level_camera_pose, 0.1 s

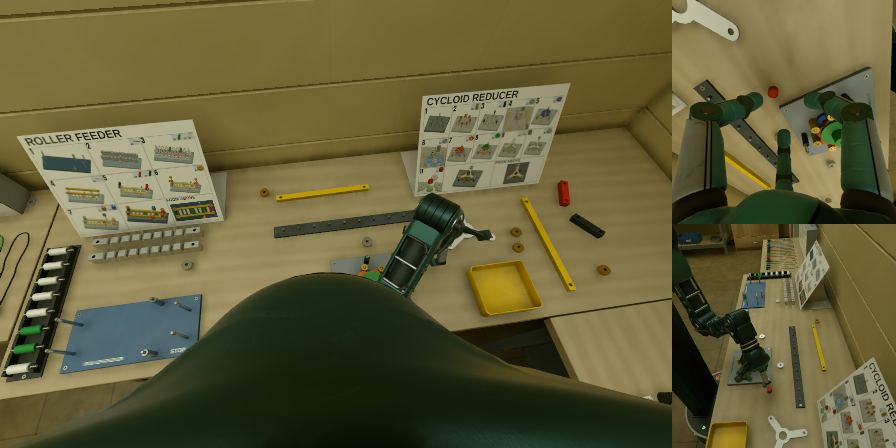R 228 677 306, -1 100 0, -76 -1 -65, 56, tips 0 -37 153, 31 18 153, -31 18 153. Base. Camera 792, 0 88 48, 100 0 0
R557669326499600500424499435056t500500500i500500500m500500500 B500500500

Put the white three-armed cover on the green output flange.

R570669334500600500422500438060t500498500i502502500m498501500
